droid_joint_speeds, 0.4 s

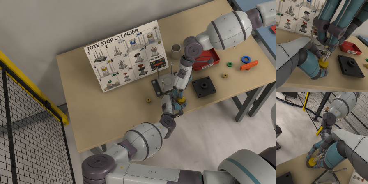R joints 121 30 -110 103 123 -48 -59, 597 62 141, 0 0 -100, -40 92 0, 27, tips 21 34 153, 34 81 154, 9 81 155. L joints -66 127 46 122 -28 -30 172, 597 69 34, 3 -76 -65, -100 -4 0, 22, tips 21 -28 153, 23 -85 155, 9 -56 79. Torso joints 451. Base. Camera 121 445 1350, 44 -14 -89, -52 -85 -12

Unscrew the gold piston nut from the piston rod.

[-0.14, -0.42, 0.18, -0.52, 0.20, -1.26, -1.64, 0.77, 0.000, 0.000, 0.000, 0.000, 0.000, 0.000, 0.000, 0.000, 0.000, 0.00, 0.00, 0.00, 0.00, 0.00, 0.00, 0.00, 0.94, 0.000, 0.000, 0.000, 0.000, 0.000, 0.000, 0.000, 0.000, 0.000, 0.001, 0.000, 0.000, 0.000]
